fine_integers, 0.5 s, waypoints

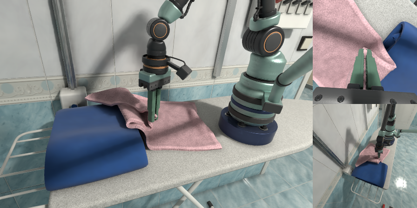R 256 206 965, 0 0 -100, 28 96 0, 4. Camera 69 610 1244, 36 -81 -47, -90 -43 5
25573,20600,96460,4460,31087,17,384

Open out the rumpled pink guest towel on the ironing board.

28035,25470,103372,6362,30751,25,578
